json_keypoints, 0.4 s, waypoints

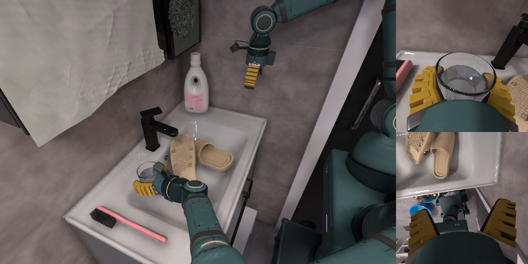R 490 -204 278, 0 0 -100, 0 -100 0, 87. L 714 178 70, 96 -18 -23, -18 -98 0, 66. Camera 363 525 613, 34 -71 -62, -91 -42 -2
{"right": {"points": [490.5, -204.1, 397.7, 490.4, -150.5, 277.7, 490.4, -257.5, 277.7]}, "left": {"points": [599.8, 199.4, 97.7, 706.5, 135.8, 69.7, 722.3, 219.9, 69.4]}}

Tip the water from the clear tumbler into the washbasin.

{"right": {"points": [490.0, -204.2, 397.9, 490.0, -150.7, 277.9, 490.0, -257.6, 277.9]}, "left": {"points": [549.3, 193.1, 96.9, 657.7, 140.8, 68.4, 669.5, 199.9, 68.3]}}
